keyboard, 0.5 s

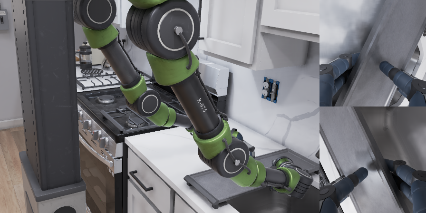R 447 689 1174, 1 71 71, -1 71 -71, 22, tips 0 -16 145, 12 20 147, -12 26 147. L 383 690 1291, 60 71 -37, 61 -71 -36, 26, tips 0 19 146, 12 -21 147, -12 -27 147. Base. Camera 725, 1 34 94, 100 -3 0

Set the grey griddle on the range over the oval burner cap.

R> x9 thumb 0 7 0 L> x10 thumb 0 -10 1
